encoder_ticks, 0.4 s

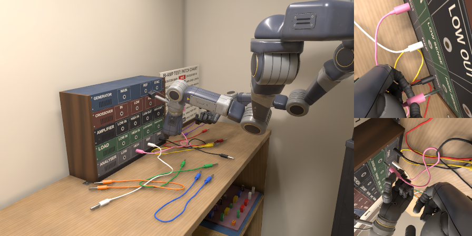R joints 7 49 -45 43 111 -78 77, 538 103 992, -25 88 41, 3 43 -90, 12, tips 17 28 107, 17 66 108, 6 44 75, -10 40 66, -21 39 60. L joints -35 47 67 85 -24 -88 99, 599 203 910, 68 -54 -50, 24 -49 84, 2, tips 19 -34 106, 18 -58 108, 7 -45 62, -10 -43 56, -22 -42 50. Torso joints 614. Base. Camera -394 833 1311, 80 -53 -28, -56 -83 -1
2129,2606,1538,2535,3314,1163,2928,12,17,28,107,17,66,108,6,44,75,-10,40,66,-21,39,60,1646,2581,2806,3021,1779,1045,3178,2,19,-34,106,18,-58,108,7,-45,62,-10,-43,56,-22,-42,50,614,0,0,2048

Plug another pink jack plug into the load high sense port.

2130,2607,1538,2533,3314,1162,2927,12,17,28,107,17,66,108,6,44,75,-10,40,66,-21,39,60,1654,2587,2802,3015,1775,1044,3177,0,20,-42,103,19,-51,104,7,-45,62,-10,-43,55,-21,-42,51,614,0,0,2048
